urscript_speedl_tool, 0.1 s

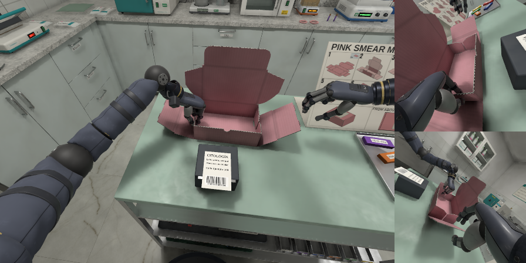R 358 373 405, -36 91 18, -82 -41 40, 34, tips 15 23 124, 23 71 125, 6 71 125, -10 40 66, -21 39 59. L -6 477 460, 4 99 -10, -93 0 -36, 0, tips 11 -39 123, 17 -48 124, 6 -45 63, -10 -43 55, -22 -42 51. Base. Head 0 49. Camera 1382, 0 75 66, 100 0 0

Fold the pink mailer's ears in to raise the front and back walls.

speedl(in_tool([-0.012, -0.079, 0.158, 0.00, 0.00, 0.00]), a=5) # right
rq_move(165) # right
set_thumb([0.000, 0.000, 0.000]) # right
set_index([0.000, 0.000, 0.000]) # right
set_middle([0.000, 0.000, 0.000]) # right
set_ring([0.000, 0.000, 0.000]) # right
set_little([0.000, 0.000, 0.000]) # right
speedl(in_tool([0.000, 0.000, 0.000, 0.00, 0.00, 0.00]), a=5) # left
rq_move(255) # left
set_thumb([0.000, 0.000, 0.000]) # left
set_index([0.000, 0.000, 0.000]) # left
set_middle([0.000, 0.000, 0.000]) # left
set_ring([0.000, 0.000, 0.000]) # left
set_little([0.000, 0.000, 0.000]) # left
set_base([0.000, 0.000, 0.00])
set_head([0.00, 0.00])
